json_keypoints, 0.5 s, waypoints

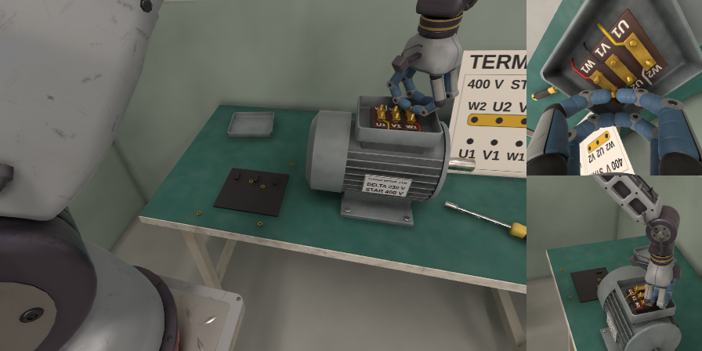R 798 -368 226, 9 -7 -99, 69 73 1, 6, tips 18 -11 131, 18 11 131, -18 6 130, -18 -6 129. Base. Camera 225 -214 535, 70 23 -68, 25 -96 -7
{"arm": {"points": [787.6, -359.3, 345.2, 789.1, -377.5, 225.9, 806.8, -358.8, 226.1], "thumb": [18.4, -11.2, 130.8], "index": [18.4, 10.6, 130.8], "middle": [-18.4, 6.3, 129.7], "ring": [-18.4, -6.1, 129.5]}, "base": [0.0, 0.0, 0.000]}

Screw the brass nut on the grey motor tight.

{"arm": {"points": [800.3, -351.6, 343.3, 784.0, -376.3, 226.6, 801.7, -367.4, 223.9], "thumb": [18.5, -6.8, 128.4], "index": [18.4, 5.0, 128.5], "middle": [-18.4, 3.0, 128.0], "ring": [-18.4, -2.5, 127.7]}, "base": [-0.2, 0.0, 0.000]}
